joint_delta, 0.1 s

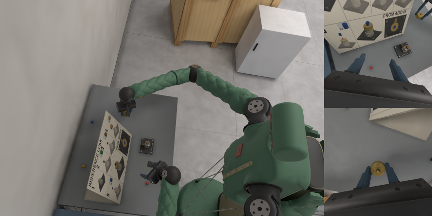R joints 50 46 -52 102 -116 100 -79, 774 -291 934, 1 0 -100, 83 55 0, 39. L joints 54 47 -67 142 -140 85 56, 571 71 1036, 52 -28 -81, -48 -88 0, 70. Torso joints 758. Camera 603 524 2388, -3 -53 -85, -98 -16 13

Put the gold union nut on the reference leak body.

R511514473568527506303490 L500500500499500500499500
